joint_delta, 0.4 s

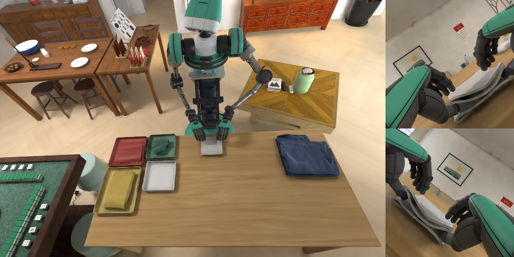R joints 0 8 -20 94 -11 -4 17, 537 -52 32, 68 24 -70, 65 24 72, 25, tips 15 29 124, 21 69 125, 4 69 125, -13 67 122, -28 70 110. L joints 48 42 -89 95 -57 -44 119, 546 60 42, 67 -25 -70, -65 24 -72, 25, tips 15 -26 124, 22 -66 126, 4 -65 125, -13 -67 122, -28 -70 109. Torso joints 290. Base. Camera 1277 -18 1108, -61 -8 -79, -1 100 -9

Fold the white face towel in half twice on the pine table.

R502500499500501498500511t500491499i500502500m500502500r501503499l500502500 L500499500500501501499508t500503500i499495500m500495499r500497499l500498500 B500500500
